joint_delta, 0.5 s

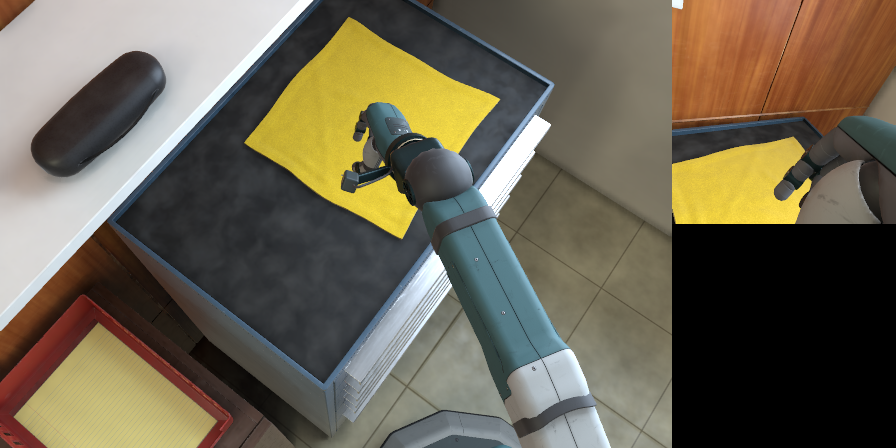R joints 31 2 90 42 29, 551 -264 188, 33 14 -93, 58 -81 9, 18, tips 15 23 124, 15 70 125, 6 43 75. Torso joints 480. Camera 295 120 1081, 22 -28 -93, -80 -61 -1

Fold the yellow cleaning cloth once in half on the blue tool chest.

R612502570393593501t500500500i500500500m500500500
